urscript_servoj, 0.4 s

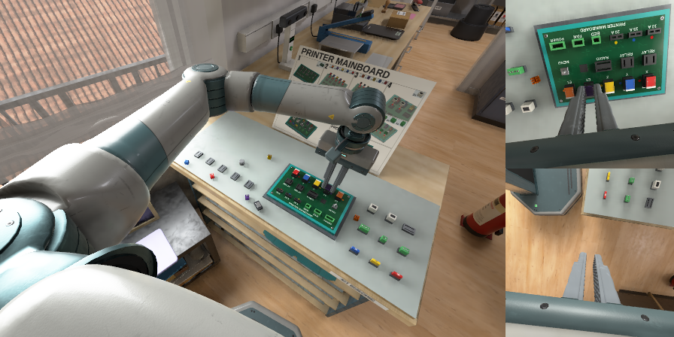R joints 109 74 -83 143 -66 101 -9, 343 -341 1087, 0 0 -100, 99 -16 0, 13. L joints 80 17 -86 103 -100 93 -104, 548 -4 900, 0 0 -100, 16 99 0, 15. Torso joints 706. Base. Camera 123 32 1425, 56 28 -78, 45 -90 0
servoj([1.9028, 1.2885, -1.4469, 2.5045, -1.1551, 1.7564, -0.1526]) # right
rq_move(229) # right
servoj([1.3905, 0.2897, -1.5010, 1.7900, -1.7419, 1.6228, -1.8110]) # left
rq_move(226) # left
set_torso([0.706])
set_base([0.000, 0.000, 0.0000])

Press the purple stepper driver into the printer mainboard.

servoj([1.3730, 0.2878, -1.5131, 1.7827, -1.7619, 1.6086, -1.8150]) # left
rq_move(255) # left
set_base([0.000, 0.000, 0.0001])
